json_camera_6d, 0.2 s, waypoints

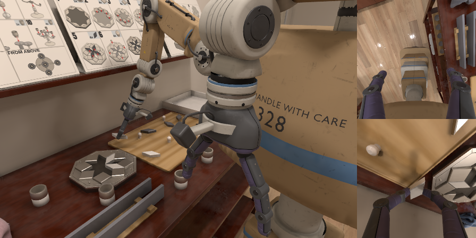R -241 61 969, -46 82 35, 2 40 -92, 24, tips 0 -21 146, 0 20 147. L 63 113 354, -1 92 40, -64 -31 70, 126, tips 0 75 146, 0 -74 147. Base. Camera 1276, 1 -92 -40
{"right": {"position": [-0.241, 0.061, 0.969], "rotation": [0.887, 0.417, 0.200, 0.018, 0.401, -0.916], "gripper": 0.024, "thumb": [0.000, -0.021, 0.146], "index": [0.000, 0.020, 0.147]}, "left": {"position": [0.063, 0.113, 0.354], "rotation": [-0.766, 0.250, -0.592, -0.643, -0.311, 0.700], "gripper": 0.126, "thumb": [0.000, 0.075, 0.146], "index": [0.000, -0.074, 0.147]}, "base": [0.000, 0.000, 0.000]}

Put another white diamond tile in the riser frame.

{"right": {"position": [-0.271, 0.093, 0.895], "rotation": [0.888, 0.412, 0.205, 0.029, 0.396, -0.918], "gripper": 0.009, "thumb": [0.000, -0.014, 0.144], "index": [0.000, 0.010, 0.143]}, "left": {"position": [0.063, 0.113, 0.354], "rotation": [-0.766, 0.249, -0.592, -0.643, -0.313, 0.700], "gripper": 0.126, "thumb": [0.000, 0.075, 0.146], "index": [0.000, -0.074, 0.147]}, "base": [0.000, 0.000, 0.001]}
